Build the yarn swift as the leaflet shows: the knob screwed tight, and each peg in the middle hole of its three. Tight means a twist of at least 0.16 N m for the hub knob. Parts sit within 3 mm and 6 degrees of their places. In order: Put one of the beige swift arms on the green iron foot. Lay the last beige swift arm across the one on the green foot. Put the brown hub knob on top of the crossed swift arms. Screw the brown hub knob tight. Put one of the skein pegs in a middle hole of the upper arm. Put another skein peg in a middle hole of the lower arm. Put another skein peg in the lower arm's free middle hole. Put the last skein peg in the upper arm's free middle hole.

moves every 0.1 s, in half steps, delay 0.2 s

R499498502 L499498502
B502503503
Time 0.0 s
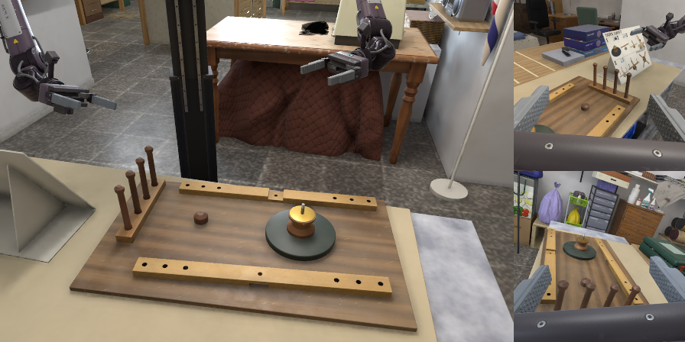C534 R411594465591507460465462414110e332520534 L544580487413512452453507588110e579510577

B507510510
B514520519
B520530529
B526539537
B530546543
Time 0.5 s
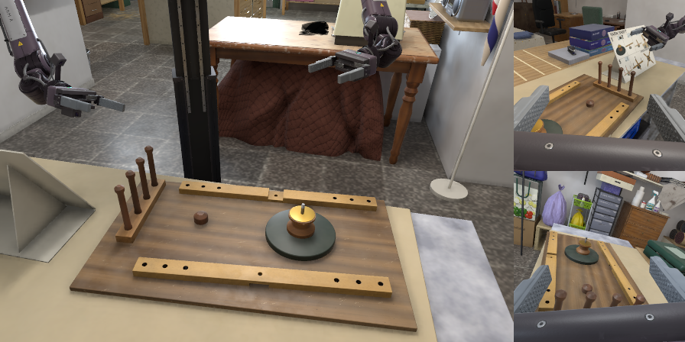C534 R424594460593507465470463412110e343520524 L557580489416513448448507585110e588510580

B533550547
B534552550
B533552550
B532551548
B530547545
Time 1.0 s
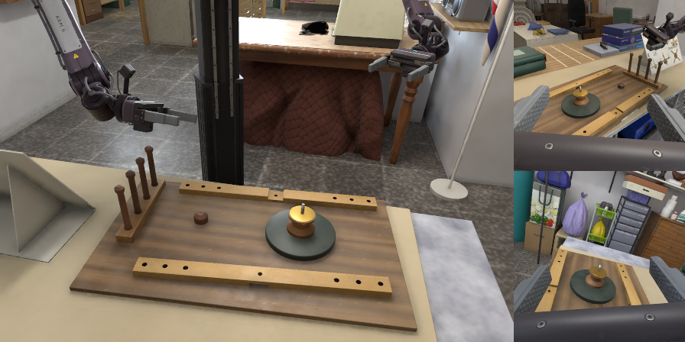C534 R479594446598508483487463408110e386520495 L604580499426512433434506574110e617510594

B527541539
R496500502 B522534532
L492496501 B517525524
B511515515
hold
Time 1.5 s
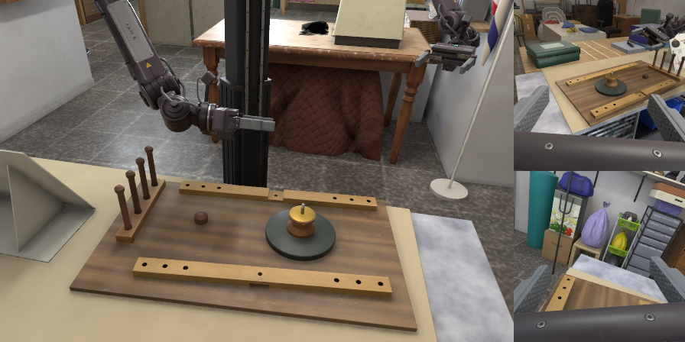C534 R522594443600508497500462407110e422520478 L639581513436512424424506565110e637509609

hold
hold
hold
hold
hold
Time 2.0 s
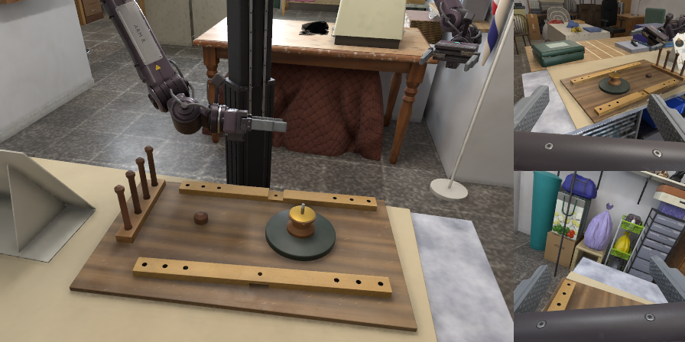C534 R523594443600507497500462407110e425520477 L638580514437512423423507564110e638510610

hold
hold
hold
hold
R492504507504502508495
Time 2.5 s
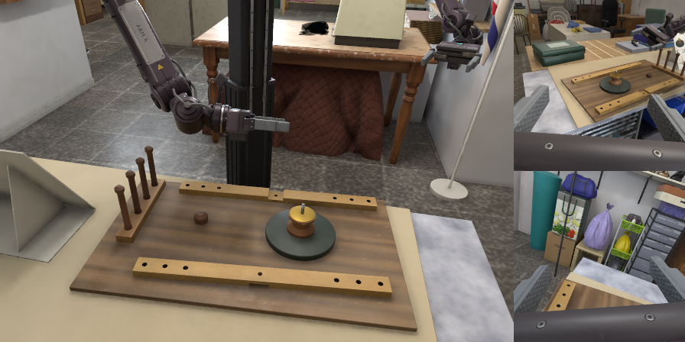C534 R524594443600508497501462407110e425520477 L640580514437512423423506564110e638510610

R490510513510506517488
R488512519513508522500
R485516524515510526480
R481518526515510526500
R479518524515510526487
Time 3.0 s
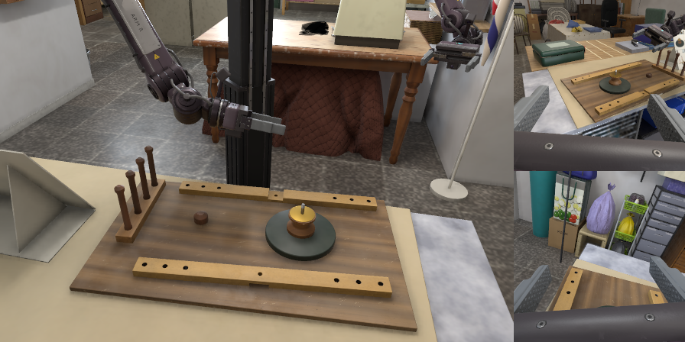C534 R522597447597524493500471404096e421512476 L640580514437512423423506564110e638510610

R480516523516510529500
R482516524516510529493
R481518526516510529500
R479518524517510528492
R479516524517510528500
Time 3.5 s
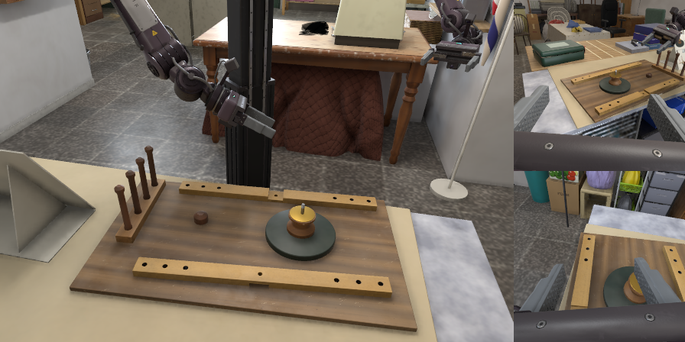C534 R517602453586551490497486401076e418502476 L640580514437512423423506564110e638510610

R479514524514510528495
R480512523514508525500
R483512520512508521497
R486508515510506517500
R490504513506504512500
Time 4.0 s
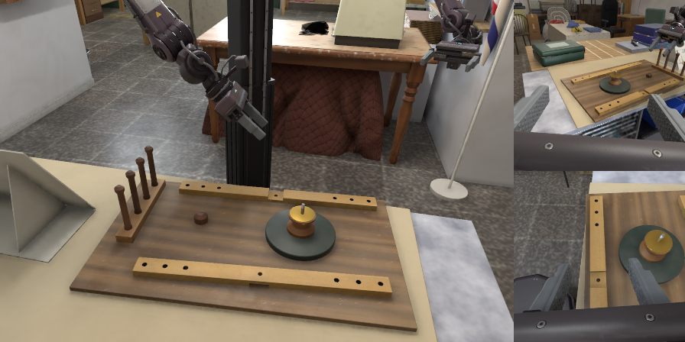C534 R511606459570571491489497401060e417497476 L640580514437512423423506564110e638510610

R494502508504502505500
R498502503502500501500
hold
hold
hold
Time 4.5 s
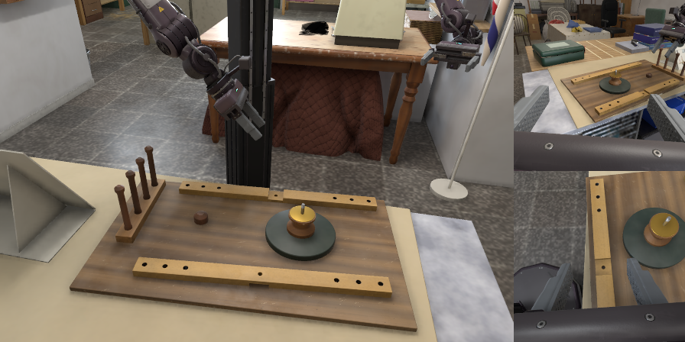C534 R510607461565575492488500401060e417496476 L640580514437512423423506564110e638510610

R499506502e500508500 L499506502e500510497
R499518502e500520500 L499518502e500522497
R498532503e500532500 L497530500e500534497
R499542502e501542498 L497542500e501542496
R499548502e501550498 L499548502e500548493
R498542499e500546500 L499542502e501544496
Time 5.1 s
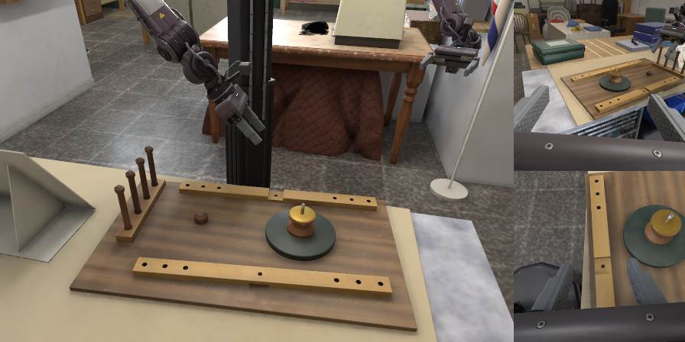C534 R510613461565575492488500401060e417503476 L640586514437512423423506564110e638516609

R496538502e500540500 L499536502e501540498
R498538503e500540500 L499536502e500540500
R499538502e500540500 L499538502e500542500
R497540500e501542498 L499540502e500544497
R497540500e501542498 L499540502e500542497
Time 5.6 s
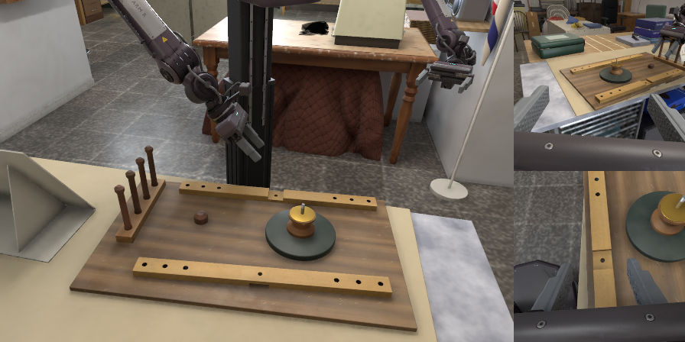C534 R510625461565575492488500401060e417515476 L640598514437512423423506564110e638528609

R500536500e500540500 L497536500e501538498
R499538502e500542500 L497538500e501540498
R499540502e500542500 L499538502e500542500
R499538502e500540500 L498536503e500540500
R499528502e500532500 L498528503e500534503
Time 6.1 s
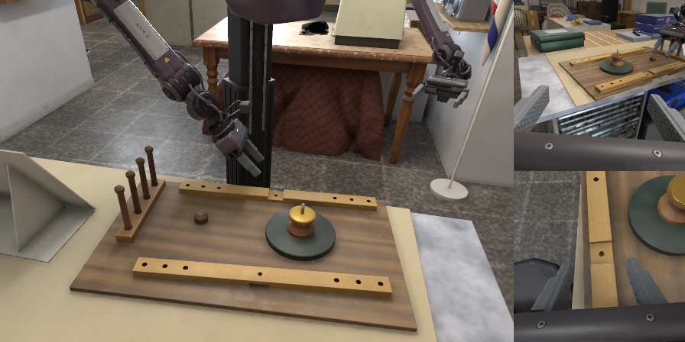C534 R510636461565575492488500401060e417526476 L640609514437512423423506564110e638540609

R497516500e497520500 L499516502e500522503
hold
hold
hold
hold
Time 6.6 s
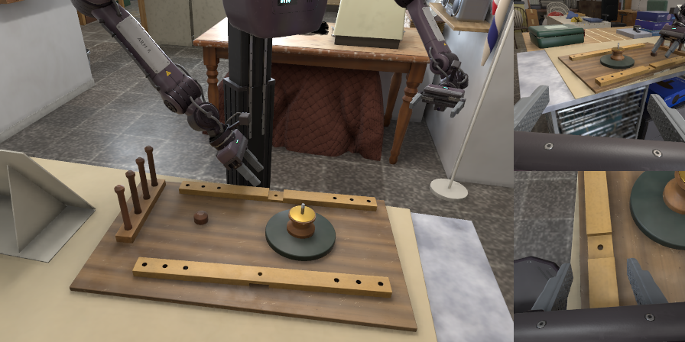C534 R510641461565575492488500401060e417530476 L640614514437512423423506564110e638544610

hold
R508520499
R517540498
R520548497
R518548496
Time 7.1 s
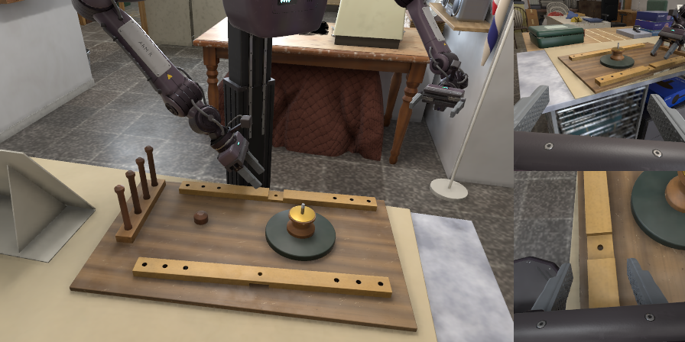C534 R512646460565575492488500401060e418536476 L640615514437512423423506564110e638544610

R514538498
R508526499
R503514500
hold
hold
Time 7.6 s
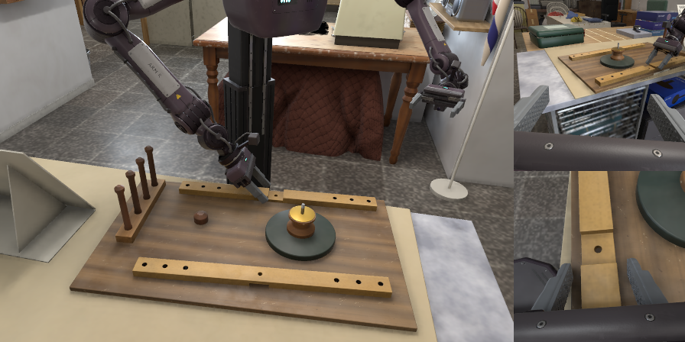C534 R516655459565575492488500401060e421546476 L640615514437512423423506564110e638544610

R499500502500502500460
R499500502500502500460
R499498502500500500460
hold
R499500502500500500460
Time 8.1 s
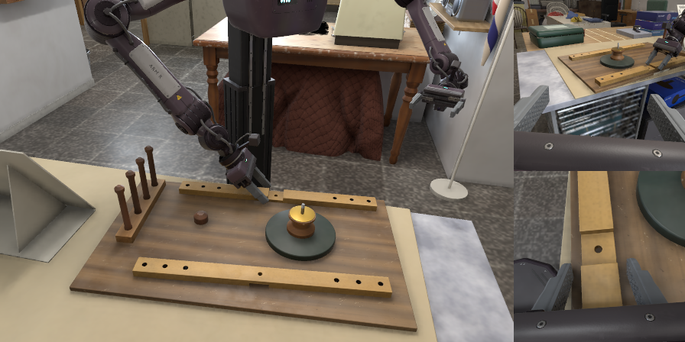C534 R516655460565575492487500401044e421546476 L640615514437512423423506564110e638544610

R499500502500500500490
R499500502500500500490
R499500502500500500490
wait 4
R497468500
R500434497
R510414477
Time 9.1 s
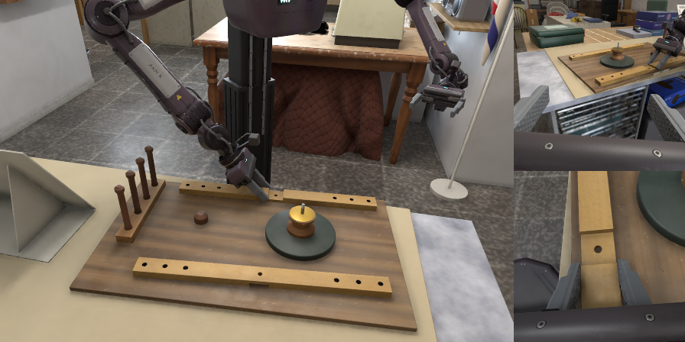C534 R515653460565576492487500401039e421544476 L640615514437512423423506564110e638544610

R515414456
R524426431
R528442416500500497500
R531450408
R532456407
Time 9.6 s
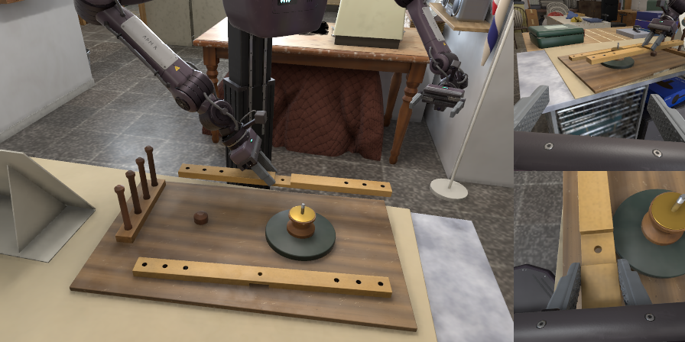C534 R521633445565576492488500401039e420534473 L640615514437512423423506564110e638544610

R530468413
R525482424
R517502448
R509516472
R502514491
